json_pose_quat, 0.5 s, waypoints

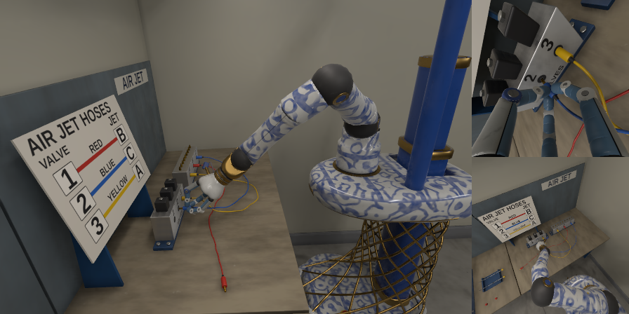R 654 142 70, 75 1 -66, -66 -1 -75, 7, tips 0 -9 142, 12 3 145, -13 4 145. Base. Camera 448 884 572, 5 -91 -41, -100 -3 -6
{"arm": {"position": [0.654, 0.142, 0.070], "rotation": [0.293, -0.650, 0.638, -0.292], "gripper": 0.007, "thumb": [0.000, -0.009, 0.142], "index": [0.012, 0.003, 0.145], "middle": [-0.013, 0.004, 0.145]}, "base": [0.000, 0.000, 0.000]}

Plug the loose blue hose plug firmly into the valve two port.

{"arm": {"position": [0.659, 0.142, 0.070], "gripper": 0.000, "thumb": [0.000, -0.008, 0.142], "index": [-0.002, 0.000, 0.138], "middle": [0.001, 0.001, 0.139]}}
